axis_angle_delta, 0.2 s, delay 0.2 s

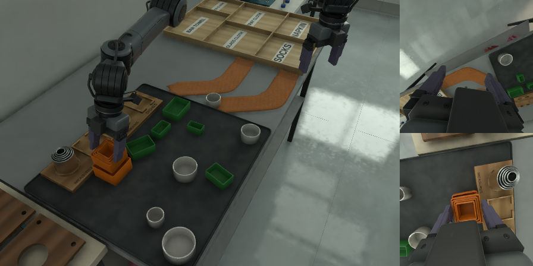R 369 -670 106, 9 -26 -96, -78 -61 9, 68. L 390 -38 231, 0 0 -100, 0 -100 0, 94. Base. Camera 992 -665 744, -65 28 -71, 39 92 0

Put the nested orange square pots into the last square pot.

right position: 0.5 -0.1 -0.7; rotation: 0.01 -1.00 0.05 0.6; gripper: 6.1
left position: 0.0 0.0 0.0
base: 0.0 0.0 0.0
